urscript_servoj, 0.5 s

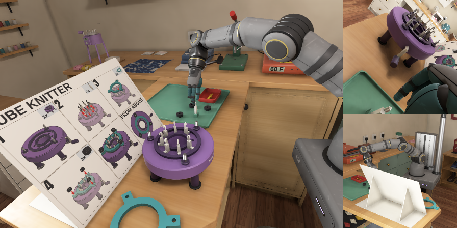R joints 21 50 -31 58 55 97 -122, 499 -205 82, 1 0 -100, 28 96 0, 13, tips 13 21 105, 13 58 106, 5 36 62. Torso joints 539. Base. Camera 419 448 425, 23 -82 -52, -97 -20 -11
servoj([0.3608, 0.8703, -0.5324, 1.0095, 0.9617, 1.6949, -2.1314])
rq_move(213)
set_thumb([0.013, 0.021, 0.105])
set_index([0.013, 0.058, 0.106])
set_middle([0.005, 0.036, 0.062])
set_torso([0.539])
set_base([0.000, 0.000, 0.0000])

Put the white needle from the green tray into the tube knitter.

servoj([0.3567, 0.9000, -0.5281, 1.0498, 0.9745, 1.6485, -2.1769])
rq_move(212)
set_thumb([0.013, 0.021, 0.104])
set_middle([0.005, 0.037, 0.062])
